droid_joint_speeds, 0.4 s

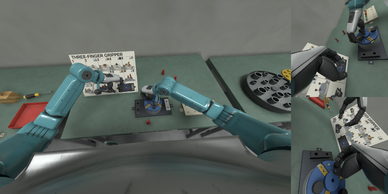R joints 35 26 -57 102 34 -63 11, 426 -42 100, 0 -2 -100, 69 73 -1, 23, tips 13 28 124, 24 65 125, 6 67 126. L joints 31 29 -31 104 49 -75 -12, 466 139 171, 0 0 -100, -65 76 0, 30, tips 15 -24 124, 24 -70 125, 6 -69 125. Torso joints 458. Base. Camera 96 -5 651, 53 -4 -85, -8 -100 0

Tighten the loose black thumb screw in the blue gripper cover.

[0.28, 0.05, -0.16, -0.30, 0.91, 0.14, -1.17, 0.92, 0.003, 0.020, -0.009, -0.003, -0.010, -0.005, 0.000, -0.009, -0.007, 0.00, 0.00, 0.00, 0.01, 0.00, 0.00, 0.00, 0.68, 0.000, 0.000, 0.000, 0.000, 0.000, 0.000, 0.000, 0.000, 0.000, 0.000, 0.000, 0.000, 0.000]
